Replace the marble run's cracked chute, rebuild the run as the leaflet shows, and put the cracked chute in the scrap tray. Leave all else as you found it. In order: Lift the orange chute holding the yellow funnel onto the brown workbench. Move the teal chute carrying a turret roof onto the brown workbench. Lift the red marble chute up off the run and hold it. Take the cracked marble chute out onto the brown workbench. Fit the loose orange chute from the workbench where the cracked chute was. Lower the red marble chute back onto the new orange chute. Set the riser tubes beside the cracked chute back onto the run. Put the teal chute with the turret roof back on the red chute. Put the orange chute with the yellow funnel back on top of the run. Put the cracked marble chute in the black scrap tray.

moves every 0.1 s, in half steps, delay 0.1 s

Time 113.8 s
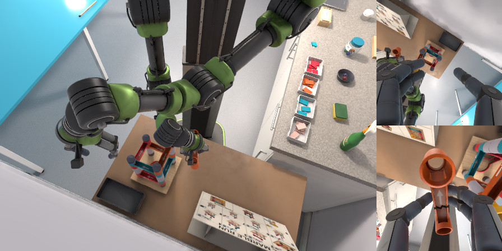C563 R511727340515599507401514508021t500482645i512520646m488520646e475713414 L445649310504600497400504496051t500535645i512466646m488466647e514642358

R370402459508576487500
R360416460508576487500
R352434461508576489500
R348458462509574489500
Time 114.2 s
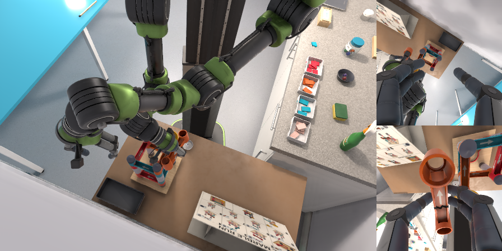C563 R490711332526597503416521550021t500482645i512520646m488520646e472713408 L445649310504600497400504496051t500535645i512466646m488466647e514642358

R345486464509572491500
R347516466509570495500
R351546468508564497500
R362574472508560501500
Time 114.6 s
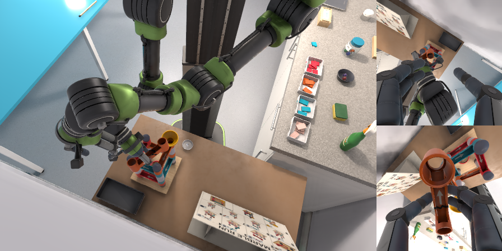C563 R465707325532595496445522580021t500482645i512520646m488520646e466712403 L445649310504600497400504496051t500535645i512466646m488466647e514642358

R376596476508552503500
R392616480508548503500
R405634484507544505500
R417646485509540505500
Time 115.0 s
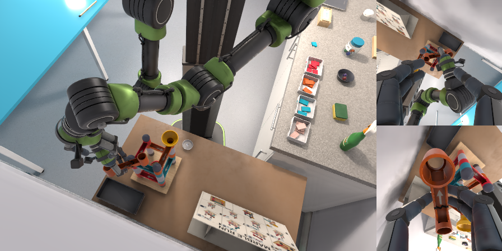C563 R443721320530595491473518595021t500482645i512520646m488520646e464712406 L445649310504600497400504496051t500535645i512466646m488466647e514642358

R429654485509538507500
R440656484509536507500
R449656485511536508500
R455654486511534506500
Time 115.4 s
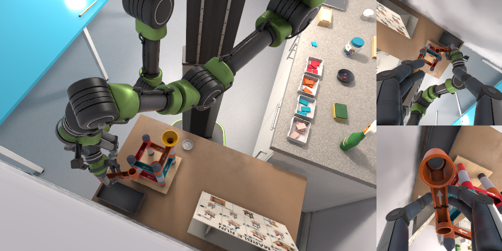C563 R430746317527596490495512599021t500482645i512520646m488520646e465712409 L445649310504600497400504496051t500535645i512466646m488466647e514642358

R463654487513536506500
R470646486514536504500
R476632483516536504500
R478610481514536502500
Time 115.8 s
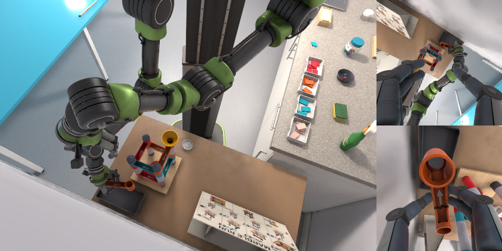C563 R423771315523597492515504599021t500482645i512520646m488520646e464712407 L445649310504600497400504496051t500535645i512466646m488466647e514642358

R480590481514534502500
R484564486512528502500
R493534491
R498512498
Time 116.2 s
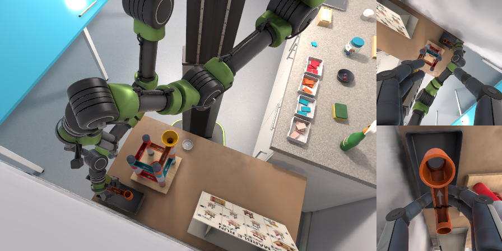C563 R419788311522597496534496594021t500482645i512520646m488520646e460710400 L445649310505600497400504496051t500535645i512466646m488466647e514642358

hold
hold
hold
R502498502
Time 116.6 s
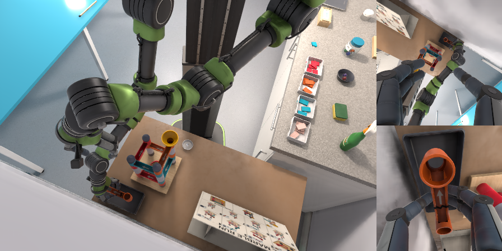C563 R419790311522598497537495593021t500482645i512520646m488520646e460710399 L445649310505600497400504496051t500535645i512466646m488466647e514642358

hold
R506498513
R516496532
R516504534500502500500
R502522512500502498500
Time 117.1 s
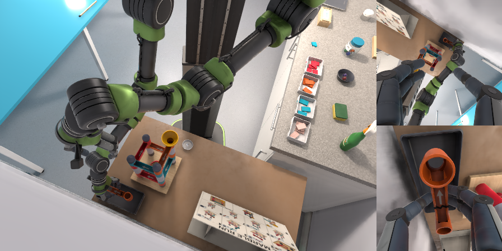C563 R420790312521598497537495593021t500482645i512520646m488520646e461710400 L445649310505600497400504496051t500535645i512466646m488466647e514642358

R496540487
R500554472
R508560473
R508564483
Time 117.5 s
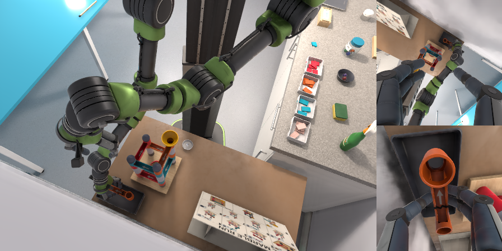C563 R420796312522597497538494593021t500482645i512520646m488520646e459710398 L445649310504600497400504496051t500535645i512466646m488466647e514642358

R507558495
R505548505
R503530506
hold
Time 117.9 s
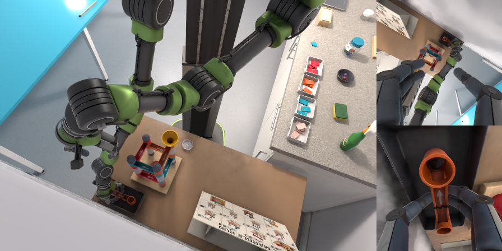C563 R421806310523597497537494593021t500482645i512520646m488520646e456707392 L445649309505600497400504496051t500535645i512466646m488466647e514642358

R502504502
hold
hold
hold
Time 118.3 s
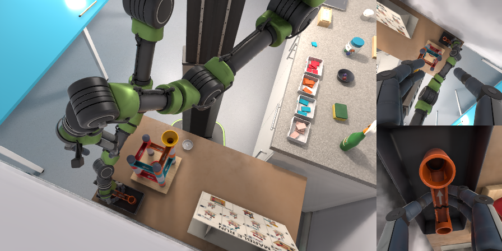C563 R421808310522597497538494592021t500482644i512520646m488520646e455707390 L445649310504600497400504496051t500535645i512466646m488466647e514642358

R501502504t500507498i500493498m500493498
R501500504t500499500i500499500m500499500
R501498504t500498500i500501500m500501500
R501492504t500497500i500503500m500503500
R501474504498500502500t500497500i500504500m500504500
R503454506494502503500t500494500i500506500m500506500
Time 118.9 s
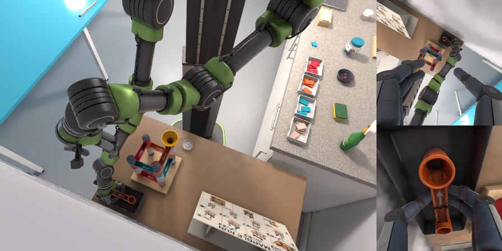C563 R421807310522597497538494592026t500479645i512522646m488523646e455707391 L445649310505600497400504496051t500535645i512466646m488466647e514642358

R504428513483506506500t500494500i500504500m500504500
R503410523472510511500
R485402538458512515500i500501500
R461402551451514518500t500498501
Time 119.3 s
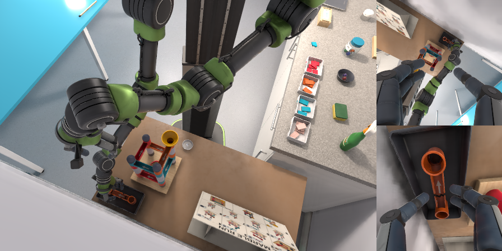C563 R420796312518597486541505591037t500473645i512527646m488527646e462711401 L445649310505600497400504496051t500535645i512466646m488466647e514642358

R427412561462512515500
R403422566483506508500
R394430573513496496500
R399436582536488487500
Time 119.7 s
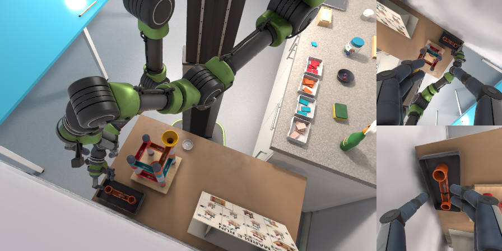C563 R408781321510594467545525586039t500471646i512527647m488527646e470713415 L445649310504600497400504496051t500535645i512466646m488466647e514642358

R416440586545486482500
R435446584544488484500
R458454575532492488500
R476462561521496493500
